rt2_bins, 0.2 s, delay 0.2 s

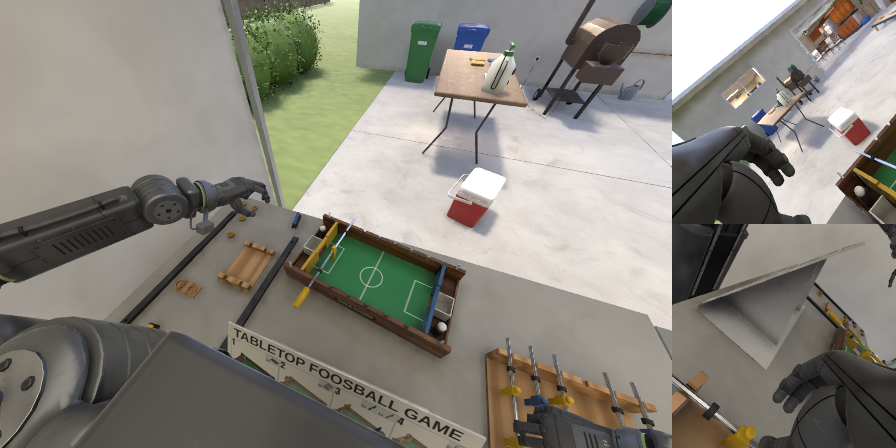R 229 -311 127, 0 0 -100, 2 100 0, 29, tips 12 18 104, 20 60 105, 5 60 105, -8 33 56, -18 33 50. L 432 357 291, 38 -14 -91, -86 32 -41, 35, tips 13 -16 104, 20 -63 106, 5 -63 105, -8 -33 56, -18 -33 50. Base. Camera 124 29 679, 62 24 -75, 36 -93 0

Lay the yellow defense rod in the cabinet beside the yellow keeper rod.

0 127 126 111 128 128 130 163 128 128 128 128 128 128 128 128 128 128 128 128 128 128 128 128 128 128 128 128 128 145 128 128 128 128 128 128 128 128 128 128 128 128 128 128 128 128 128 128
